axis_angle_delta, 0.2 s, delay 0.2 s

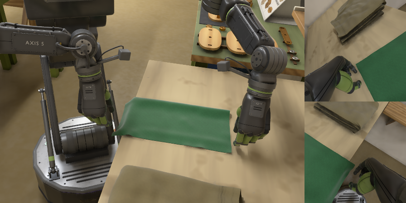R 435 48 826, -29 38 -88, 84 -34 -43, 14, tips 15 27 124, 15 67 125, 6 44 74, -10 40 66, -21 39 60. L 602 363 828, -28 9 -96, -84 45 29, 13, tips 15 -27 124, 15 -67 125, 6 -44 74, -10 -40 66, -21 -39 60. Base. Camera 1055 -69 1383, -73 29 -62, 32 95 6

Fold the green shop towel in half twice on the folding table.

right position: -0.8 -1.6 1.2; rotation: -0.27 -0.53 0.80 11.0; gripper: 1.4; thumb: 0.0 0.0 0.0; index: 0.0 0.0 0.0; middle: 0.0 0.0 0.0; ring: 0.0 0.0 0.0; little: 0.0 0.0 0.0
left position: 0.0 1.0 1.5; rotation: -0.20 -0.97 0.10 8.2; gripper: 1.3; thumb: 0.0 0.0 0.0; index: 0.0 0.0 0.0; middle: 0.0 0.0 0.0; ring: 0.0 0.0 0.0; little: 0.0 0.0 0.0
